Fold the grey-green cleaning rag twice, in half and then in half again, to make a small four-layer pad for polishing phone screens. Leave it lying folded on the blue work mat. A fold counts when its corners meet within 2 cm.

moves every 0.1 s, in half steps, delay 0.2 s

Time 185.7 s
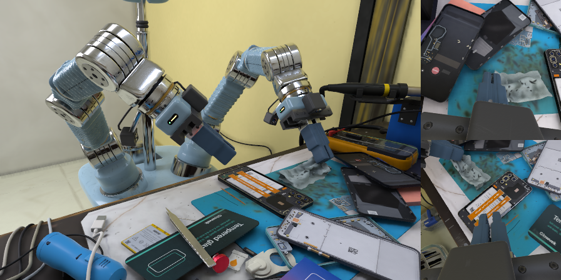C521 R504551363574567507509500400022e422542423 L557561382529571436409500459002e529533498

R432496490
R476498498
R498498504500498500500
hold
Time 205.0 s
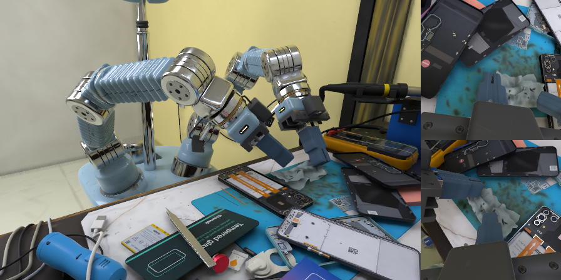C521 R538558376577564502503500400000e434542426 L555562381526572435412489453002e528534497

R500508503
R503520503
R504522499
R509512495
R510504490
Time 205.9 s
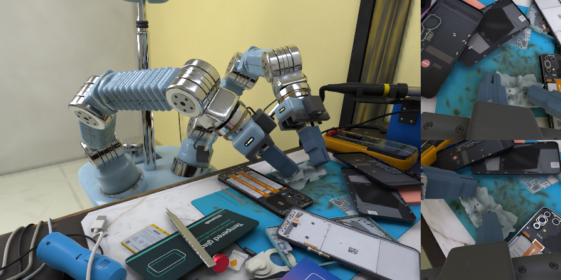C521 R541563374577564502503500400000e438545424 L555562381526572435412489453002e528534497

hold
hold
hold
hold
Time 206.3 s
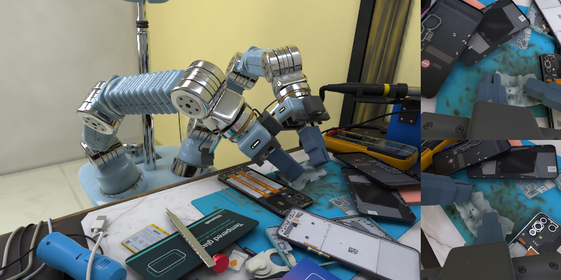C521 R542563373576564502503500400000e440547424 L555562381526572435412489453002e528534497

R501498499
R503500497
R506500494
R506498494
hold
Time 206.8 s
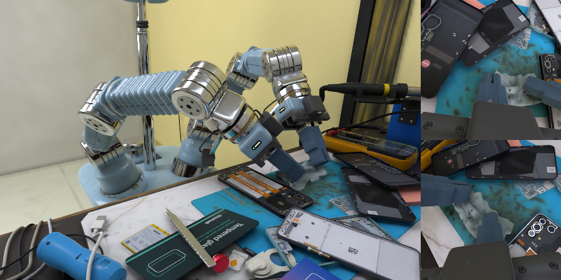C521 R543563372577564502503500400000e442548423 L555562381526572435412489453002e528534497

hold
R500496503
hold
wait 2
R499494501
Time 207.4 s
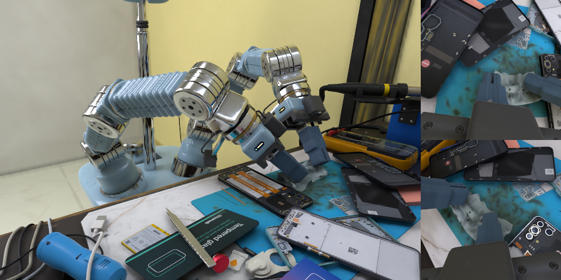C521 R543563371577564502503500400000e443549423 L555562381526572435412489453002e528534497

R496476501
R490462501
R477468514
R463484525
R455498531
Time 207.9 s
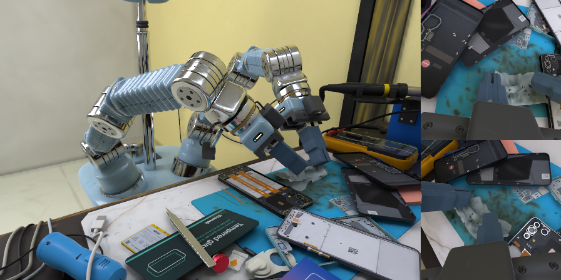C521 R542559371577564502503500400000e445549424 L556562381526572435412489453002e528534497

R461508529
R477508519
hold
R498498504
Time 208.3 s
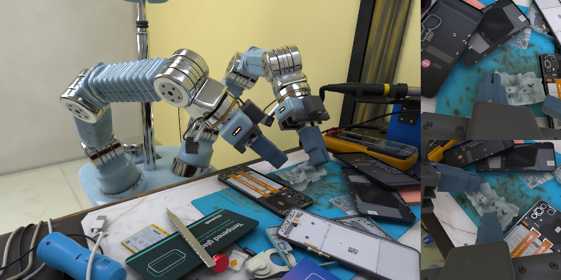C521 R534559376577564502503500400000e431540426 L555562381526572435413489453002e528534497

hold
hold
hold
hold
hold
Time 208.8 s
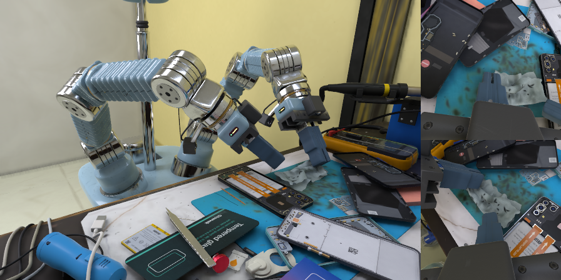C521 R534559377577564502503500400000e429539426 L555562381526572435412489453002e528534497

hold
R506502494
R510508488
R512510486
R510506488
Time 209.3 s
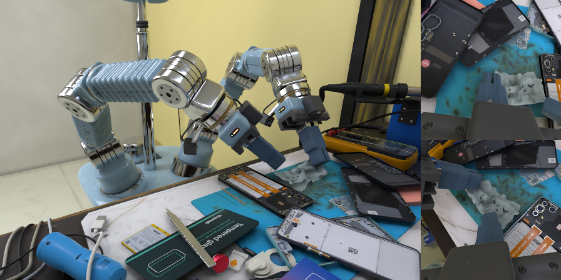C521 R535561376576564502503500400000e431541425 L555562381526572435412489453002e528534497

R510506488
R510508488
R507508490
R504506496
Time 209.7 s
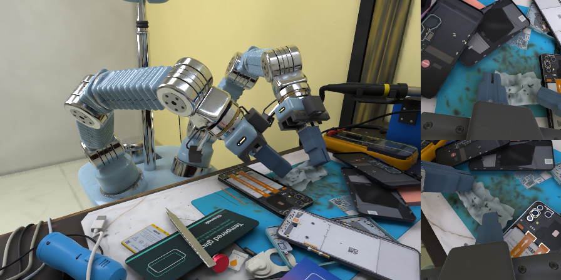C521 R537563373576564502503500400000e435544424 L555562381526572435412489453002e528534497

hold
hold
R500500500
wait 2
R501498501
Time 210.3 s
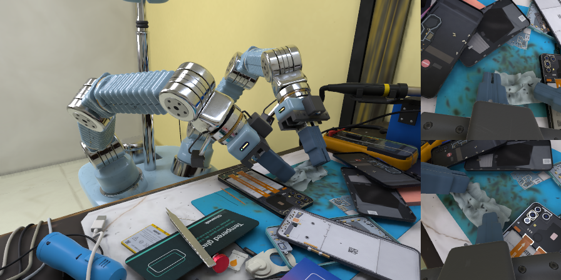C521 R538564372577564502503500400000e436545423 L555562381526572435412489453002e528534497

R504494499
R507494496
R510496493
R512496492
R513496490
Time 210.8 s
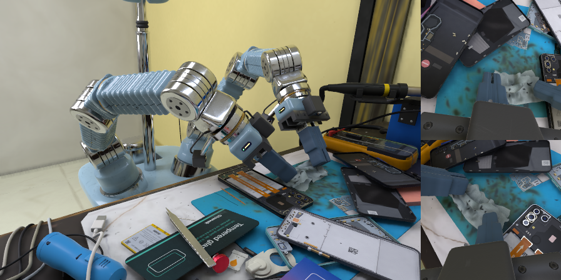C521 R539563371577564502503500400000e439547423 L555562381526572435412489453002e528534497

R514496492
R513498493
R507500496
R501502501
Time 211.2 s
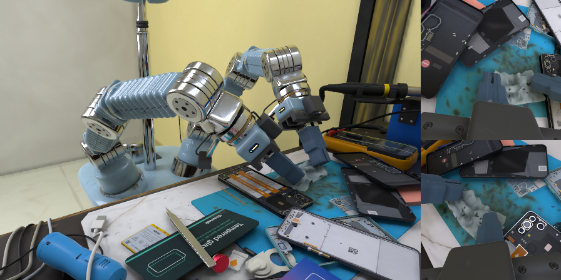C521 R541563369576564502503500400000e444550423 L555562381526572435412489453002e528534497

R493500507
R484500515
R480500519
R481500518
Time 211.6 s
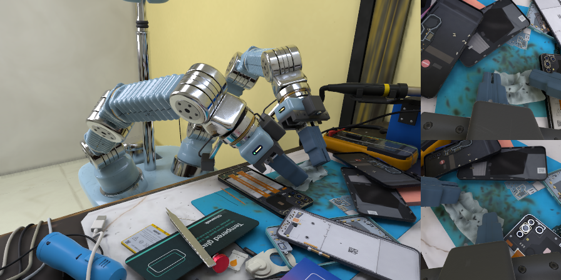C521 R542564368577564502503500400000e445551422 L555562381526572435412489453002e528534497

R487500512
hold
hold
hold
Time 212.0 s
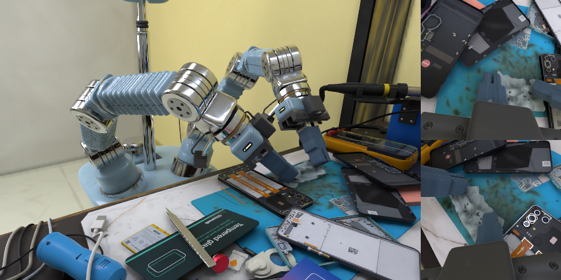C521 R539564371577564502503500400000e436545423 L555562381526572435412489453002e528534497

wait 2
R503500503 L497496508500500497500
R506500506 L497498514503500494500
R507500507 L495498518504500493500
R507496507500500500510 L497500517503500494500
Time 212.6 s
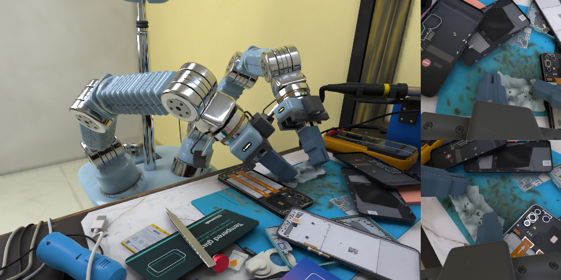C521 R539564372577564502503500400000e437546423 L555562382528572436412491453002e528533498

R501482507500500500509 L498498513
R491466508500500500512
R474464522
R464478534 L499496501
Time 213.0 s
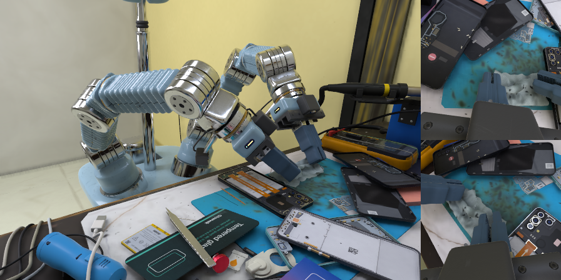C521 R539561373577564502503500400012e438545424 L555562384529572437412494453002e527531500

R474490528
R490496512
hold
hold
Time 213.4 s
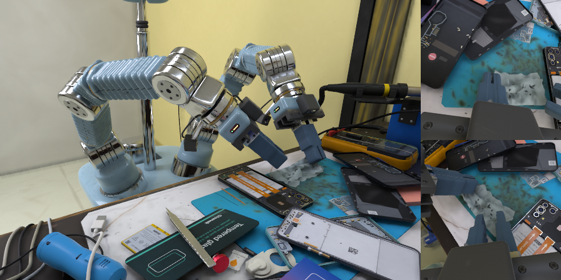C521 R534558377577564502503500400018e430539427 L555562384529572437412494453002e527531500

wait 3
R517502515499486499490
R533508526500474497482
R536516526500472497500
R526518516500480497500
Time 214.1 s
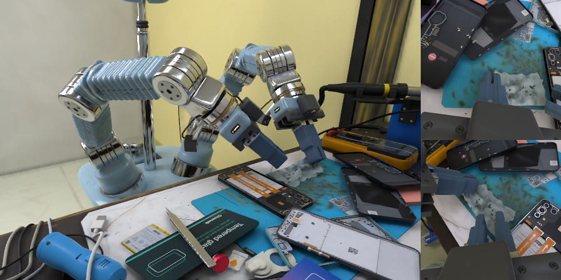C521 R536559379577564507509500400001e434542425 L555562384529572437412494453002e527531500

R517516509500488500500
R506512500500496500500
R492494494500504500500
R479478490499508501500
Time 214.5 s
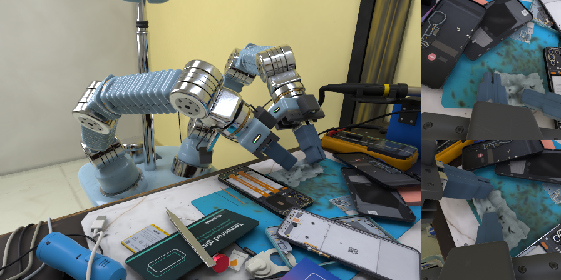C521 R542563382576563517522500402000e439547423 L555562384529572437412494453002e527531500

R478484485499512501500
R482502484500512503500
R488512487500508503500
R497512491500504500500
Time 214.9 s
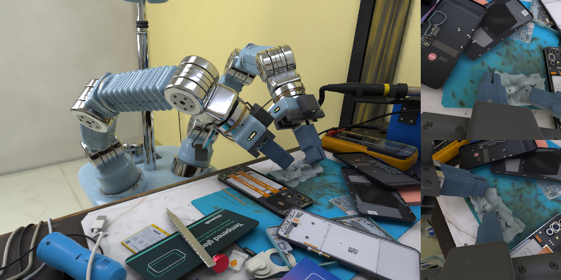C521 R538561379576564512515500401000e435544424 L555562384529572437412494453002e527531500

R503496489500508500500
R507478485500512500500
R509484480500514500500 L500496503
R509502480500514500500
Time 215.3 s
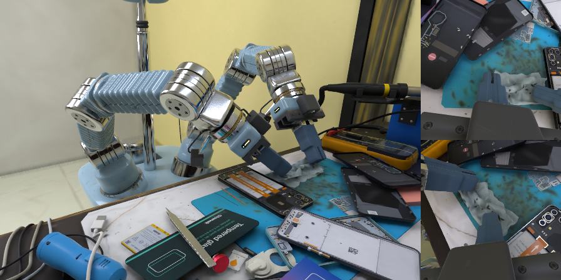C521 R538562376576564508510500401000e436545424 L555562384529572437412494453002e527531500

R506512486
R503512494
hold
hold
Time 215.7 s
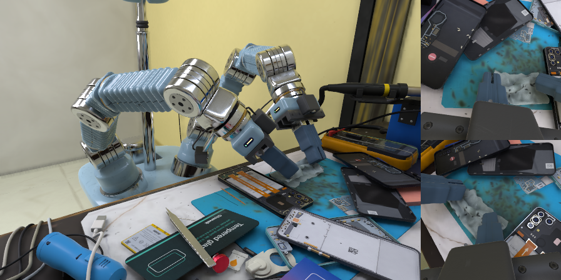C521 R539563372577564502503500400000e437545423 L555562384529572437412494453002e527531500

hold
R503500500 L496480496499502501500
R507500499 L490462487497504503500
R510500499 L486458480493506504500
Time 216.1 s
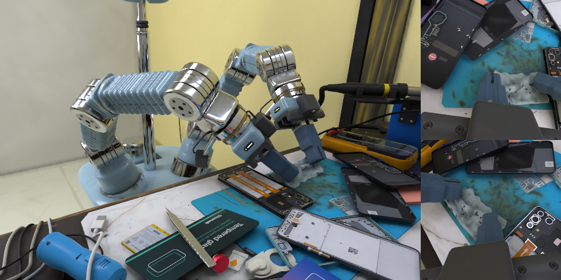C521 R540564372577564502503500400000e437546423 L555561384529572436412494453002e527531500

R507498499 L485462476491506503500
R493482498 L488474481496504498500
R472466496499500501510 L490486490502502493500
R444458493 L492492494505500487500
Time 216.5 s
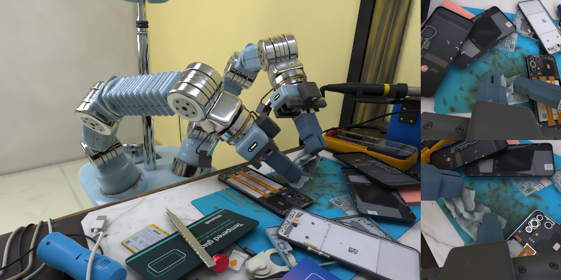C521 R541563371577564502503500400000e440547423 L552554380525570433410491457002e527533496

R422464488500500500514 L490492496506500483500
R411470482 L489494494509500480500
R409474482500500500511 L487494493509500478500
R407478481 L487494493511500476500
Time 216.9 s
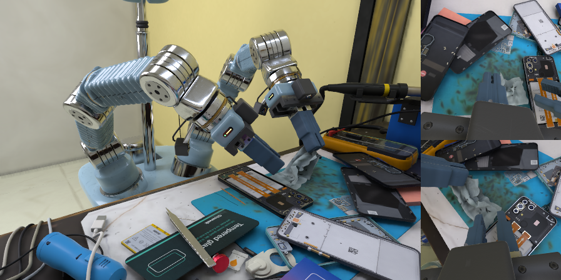C521 R529556369577564502502500400020e433543424 L550553378531570435410501457002e523535493

R407482481499498501512e444496496 L487494493511500476500
R406486479 L489496494510500479500
R404488481500498503513 L490498496508500482500
R409488482 L494498497506498483500
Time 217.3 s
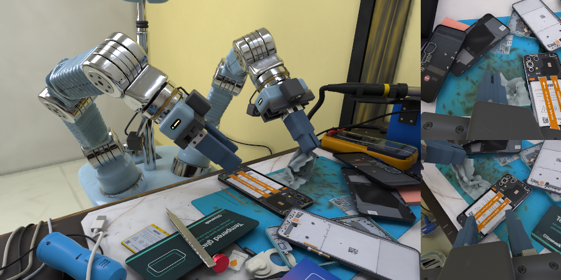C521 R509553364576564502503499400043e420540424 L548552376542568441411519458002e517537487

R414488482500498503500 L494496497506498486500
R445492489
hold
R500496503
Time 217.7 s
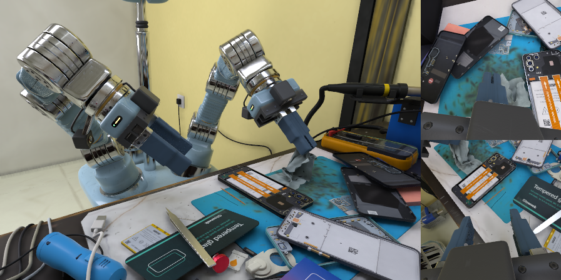C521 R491551360576565503504500400057e410539425 L546552374550566444414530459002e512540483

hold
hold
hold
R542500512500500500482 L503498506496500504500
R583504523501500499465 L504498507493498510500
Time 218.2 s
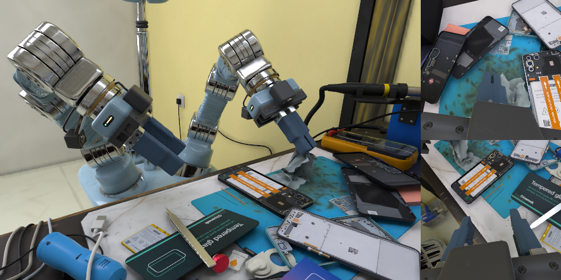C521 R490551360575566503504500400057e410539424 L546552374550566444414530459002e512540483

R605506530500502497500 L510496510491496514500
R601504525500502497469 L507496507490496515500
R594504524499502499500 L510496510487496518500
R589508521499502499496 L512498510485496519500
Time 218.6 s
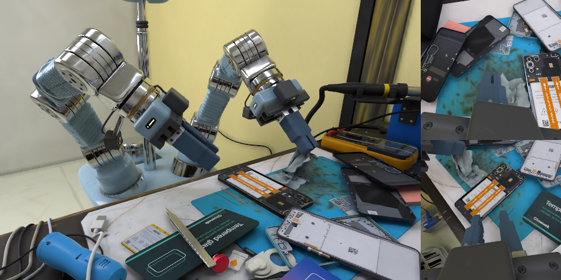C521 R506552364576565503503500400020e416540424 L547552375547567442413522456002e514538485

R576508516 L511498512487496518500
R566510512 L510500510488496517500
R558512509 L508500509491496517500
R555512508500500500493 L510498507494496514500
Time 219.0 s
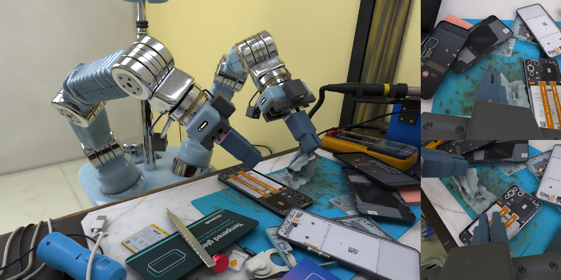C521 R525555367576565502503500400007e430543423 L550553377539567437413505451002e519534492

R555512508 L510500507493498513500
R552512508 L507500507493498510500
R534506507 L504498507496498507500
hold
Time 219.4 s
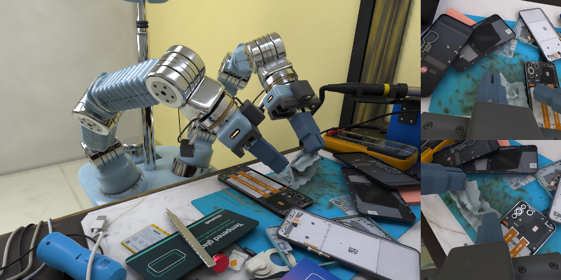C521 R536558369576565502503500400000e441548423 L552553378535567434414495449002e522533495

hold
hold
hold
R501498516500494497500 L503498506490500512500
R504502527499488496500 L504498507481500526500e536492532
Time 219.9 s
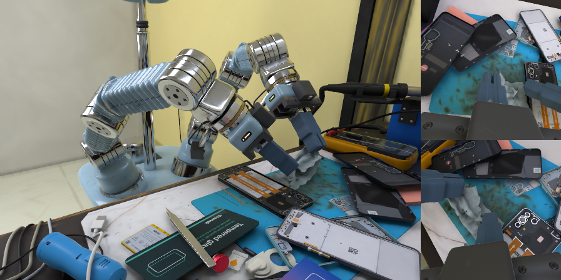C521 R538559369576565502503500400000e442549423 L552553378534567434414493449002e523533495

R508506531499486496500 L505498509475500532500e543492539
R511510526502486496500 L504498507477500531500
R515514516502490496500 L500498506485500519500
R518514508500494497500
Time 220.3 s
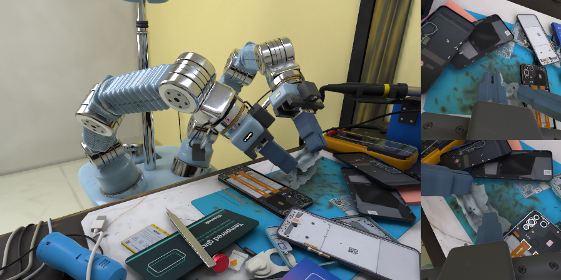C521 R539559373577563507509499400000e439548423 L552554379525563427417476450002e528531500

R518512502500496500500
R516510502 L501496501
R517506506
R517500509 L497494500
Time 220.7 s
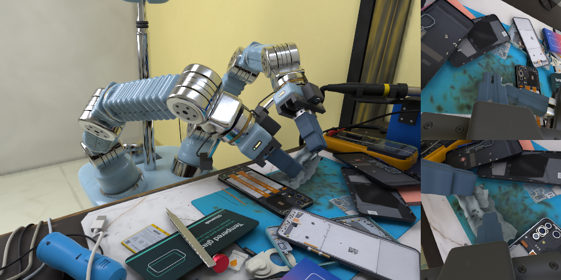C521 R542563374578562511515500401000e442551422 L552554380520561423419466452002e530530504

R513500507
hold
R500500503
L500498503
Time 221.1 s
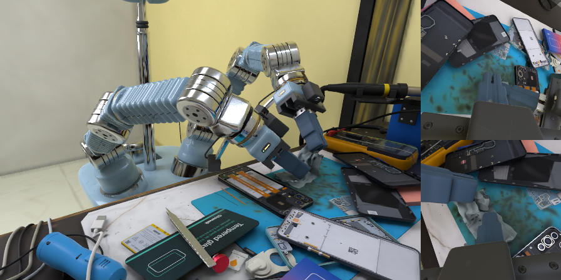C521 R545563375578562512515500401000e446552422 L552553379520561423419466452002e530530503

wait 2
R479482498 L497496500499500499500
R456466495500500500510 L496496498502500496500
R434454488500502500507 L492494497503498489500
R420456485499506501512 L490494496505498482500
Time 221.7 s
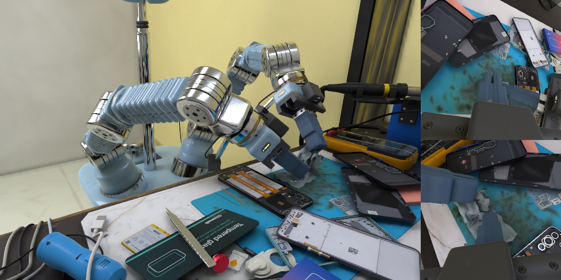C521 R544563375578562512515500401000e445552422 L552554379520560423419466452002e530530503

R409464476500512503500 L483492494506498478500
R405474469500516506516 L483492494511500473500
R406484468500514506500 L483496491513500471500
R405486472500508503515 L482496490516498468500
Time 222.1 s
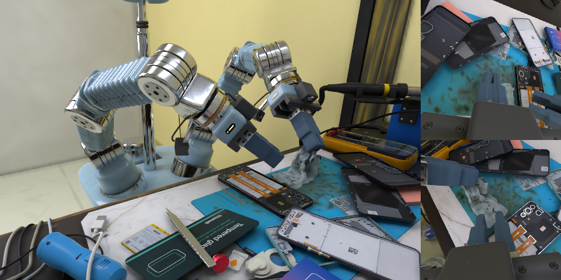C521 R529555371578562508510500401015e432544423 L550553378527560425416477451002e526530501

R400488473500504503500 L482498490516498468500
R397490476500500503515 L482498492516500471500
R397490476500498503500 L485500493516500474500
R404490478500496503500 L485498493516498476500
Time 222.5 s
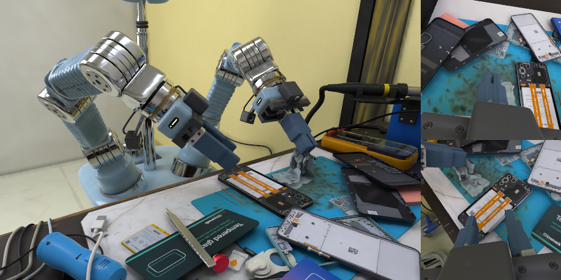C521 R506552364576564502503500400049e416539425 L546553376542561433414504449002e517532493

R437494486 L490498496510500485500
L496498501504500493500
hold
hold
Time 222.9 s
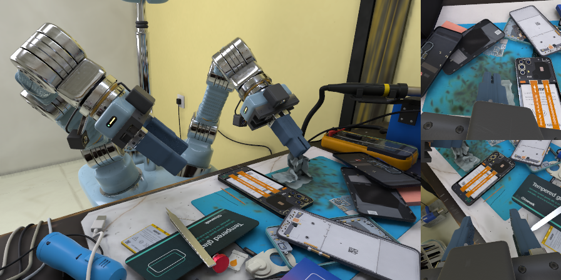C521 R490551360576565503504500400056e410539424 L543553374551561439416520450002e513535489

R500496503
L496500498503500494500
R500496503 L488504490512498483500
L481510485519496474500
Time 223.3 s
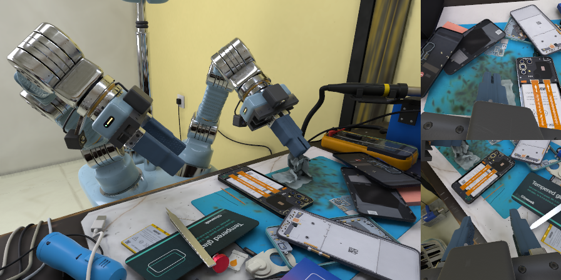C521 R490551360575566504505500400056e410539424 L543553374551560439416521450002e512535488

L478516485521496469500
L480520488518498469500
L482524490516500468500
L487520493512500475500
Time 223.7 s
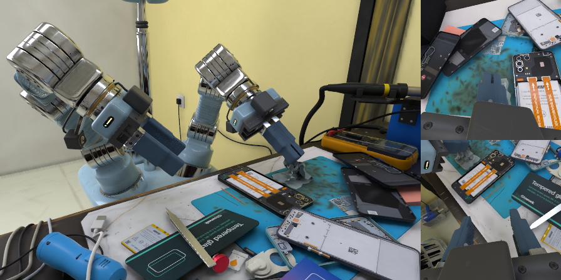C521 R490551360575566504505500400056e410539424 L540556371561558447421539453002e505542480

hold
hold
hold
hold
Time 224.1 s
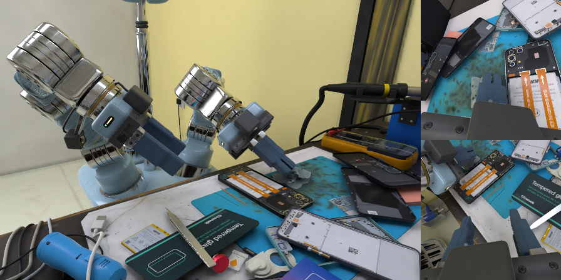C521 R490551360575566504505500400056e410539424 L537560369571552452429556457002e500546476

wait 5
L497498503
L494498500499502499511
L494498500
hold
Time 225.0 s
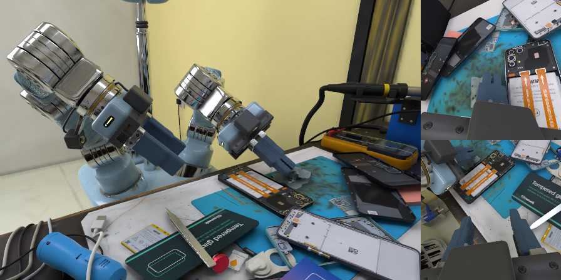C521 R490551360575566504505500400056e410539424 L537560369570552451429556457002e500546476

hold
L499494501
L489484497493502504500
L482472492487504510500
L487468495483502519500
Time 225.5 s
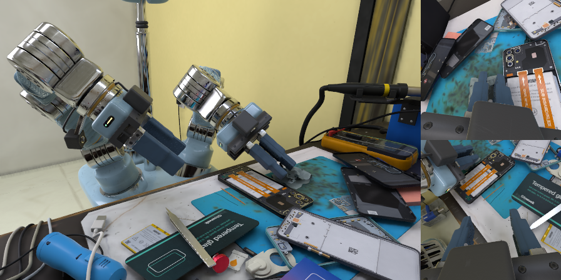C521 R490551360575566504505500400056e410539424 L536560369570551451429556457013e500546476

L499472501482500528487
L507478507482500531500
L512482510482500533500
L518490516482500533500
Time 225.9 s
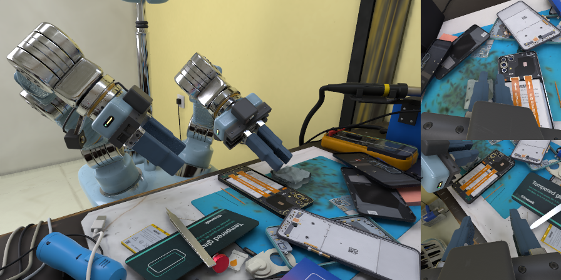C521 R490551360575566504505500400056e410539424 L534555367563554444423542453005e501545477

L525492520482500533500
L528494526484500532500
L528496526485500531500
L519496517490500521500
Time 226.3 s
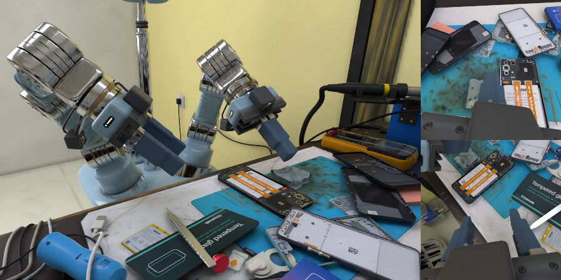C521 R490551360575566504505500400056e410539424 L538553370548560436416513448000e511536487

hold
hold
hold
hold
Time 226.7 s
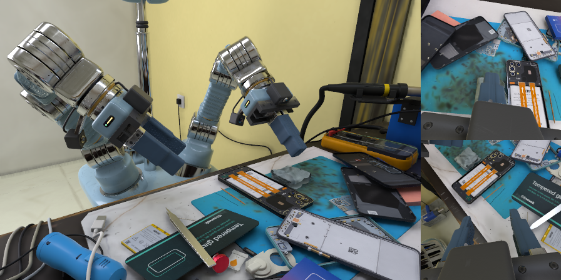C521 R490551360575566504505500400056e410539424 L541553373541561433415500448000e515533491

L504516507506500503500
L507532510511500506500
L508538509511500506500
L506532506508500506500
